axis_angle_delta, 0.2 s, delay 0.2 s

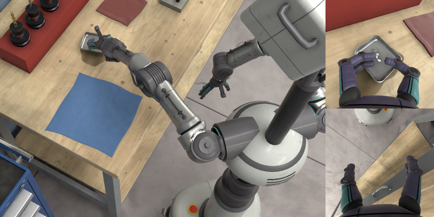R 274 30 905, 0 0 -100, 0 100 0, 83, tips 0 -50 96, 8 49 97, -8 49 97. L 561 375 943, 75 21 -62, 27 -96 0, 13, tips 0 13 84, 8 -11 84, -8 -12 85. Camera -440 510 2334, 43 -18 -88, -29 -96 5

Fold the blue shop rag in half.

left position: -0.8 -0.2 1.8; rotation: -0.17 0.99 0.03 0.5; gripper: 1.3; thumb: 0.0 0.0 0.0; index: 0.0 0.0 -0.1; middle: 0.0 0.0 0.0
